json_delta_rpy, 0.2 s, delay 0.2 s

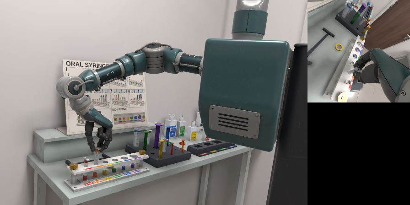R 482 20 118, -7 7 -100, -37 -93 -4, 7, tips 15 35 125, 24 55 126, 6 58 126, -10 42 56, -22 42 51. Base. Camera -87 645 411, 50 -85 -15, -85 -52 10

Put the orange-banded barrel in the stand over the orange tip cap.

{"arm": {"position": {"x": 0.2, "y": -0.1, "z": -4.7}, "grip": 0.00}}
